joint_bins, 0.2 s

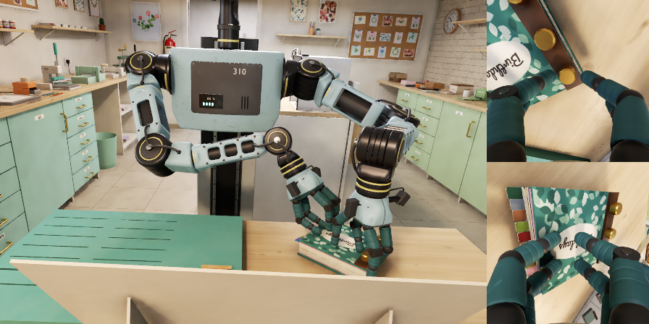R joints 44 -10 -75 88 20 -71 33, 390 248 59, 39 51 -76, 46 61 64, 14, tips 19 -15 131, 19 15 131, -19 15 131, -19 -15 131. L joints 56 51 -57 92 -110 96 54, 504 288 61, 0 0 -100, 94 34 0, 27, tips 18 22 131, 19 -21 132, -19 -56 131, -19 56 131. Torso joints 684. Base. Camera 1062 39 441, -94 2 -33, 0 100 4

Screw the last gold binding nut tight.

128 128 128 128 128 128 128 64 128 128 128 128 128 128 128 128 128 128 128 128 126 124 134 122 123 131 197 61 128 128 128 128 128 128 128 128 128 128 128 128 128 128 128 128
